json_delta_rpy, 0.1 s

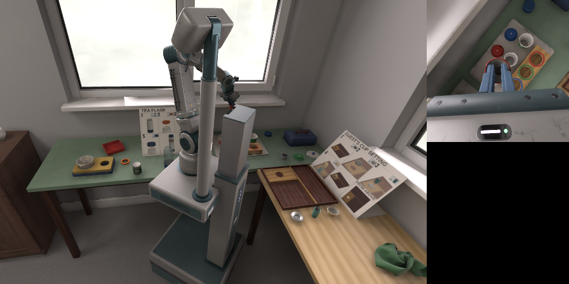R 70 -476 315, -7 -50 -86, -99 13 1, 11. Base. Camera -393 771 917, 34 -75 -56, -89 -46 7

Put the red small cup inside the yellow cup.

{"arm": {"position": {"x": 29.1, "y": 11.1, "z": 7.1}, "rotation": {"roll": -0.1, "pitch": 0.0, "yaw": 3.7}, "grip": 0.15}}
